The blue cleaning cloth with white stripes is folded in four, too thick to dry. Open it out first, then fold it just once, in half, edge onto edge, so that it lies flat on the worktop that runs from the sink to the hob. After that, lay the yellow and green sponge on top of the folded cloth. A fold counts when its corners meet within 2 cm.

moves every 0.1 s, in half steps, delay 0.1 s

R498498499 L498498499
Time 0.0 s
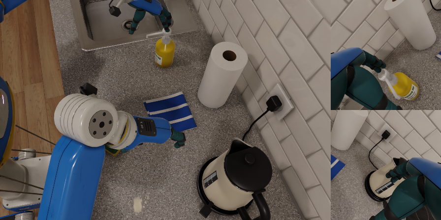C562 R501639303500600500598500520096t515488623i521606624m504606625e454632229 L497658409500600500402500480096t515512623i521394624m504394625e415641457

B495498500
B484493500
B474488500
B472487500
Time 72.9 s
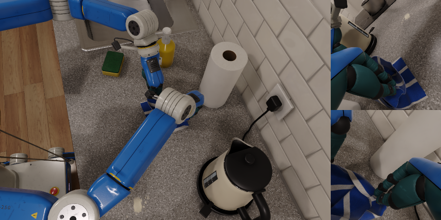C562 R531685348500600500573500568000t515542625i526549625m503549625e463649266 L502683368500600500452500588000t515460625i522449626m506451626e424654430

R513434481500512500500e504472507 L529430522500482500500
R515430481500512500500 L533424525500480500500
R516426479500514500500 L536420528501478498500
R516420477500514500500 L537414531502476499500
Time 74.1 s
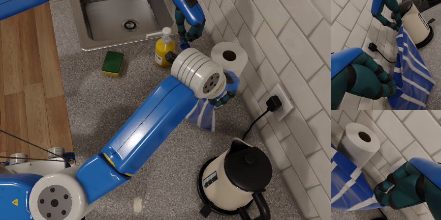C562 R542641336500600500590500544000t515542625i526549625m503549625e463623273 L525636385500600499418500558000t515460625i521450626m506451626e433620414

R510448486499510498500 L524444519501484498500
R507456487498508499500 L518452517501488498500
R504468491 L511466513501490498500
R502478492500504500500 L504478507
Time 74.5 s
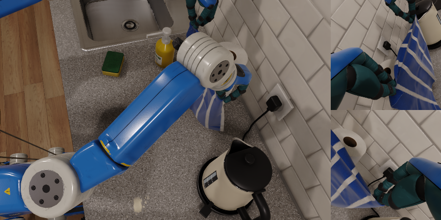C562 R545633334500600500592500540000t515542625i526549625m503549626e462618276 L530627388500600499414501551000t514460625i521450626m506450626e435612405

L499490504
L495496503502498501500
hold
hold
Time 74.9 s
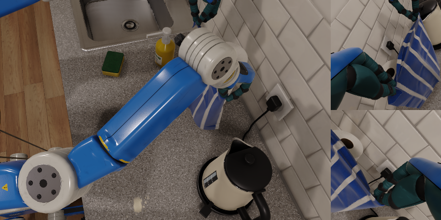C562 R545631333500600500592500538000t515543625i526549625m502549626e461616278 L531625388500600499413500549000t514460625i521450626m507450626e435608399

hold
hold
hold
hold
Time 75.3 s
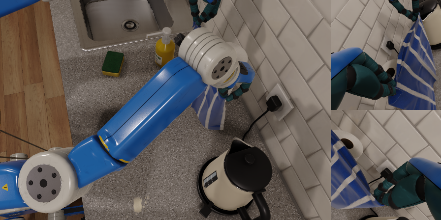C562 R545631333500600500592500538000t515543625i526549625m502549626e461616278 L531625388500600500413500549000t514460625i521450626m507450626e435608399

hold
hold
hold
hold
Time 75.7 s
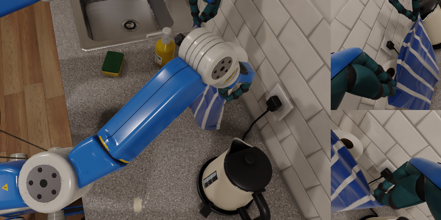C562 R545631333500600500592500538000t515543625i526549625m502549626e461616278 L531625388500600500413500549000t514460625i521450626m507450626e435608399

hold
hold
hold
hold
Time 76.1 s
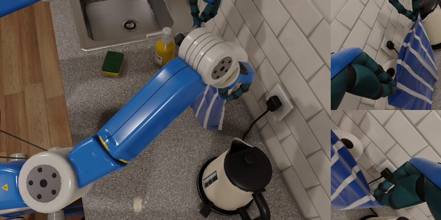C562 R545631333500600500592500538000t515543625i526549625m502549626e461616278 L531625388500600500413500549000t514460625i521450626m507450626e435608399

hold
hold
hold
hold
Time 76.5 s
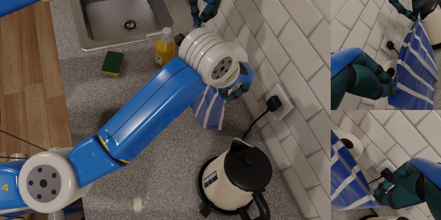C562 R545631333500600500592500538000t515543625i526549625m502549626e461616278 L531625388500600500413500549000t514460625i521450626m507450626e435608399

hold
hold
hold
hold
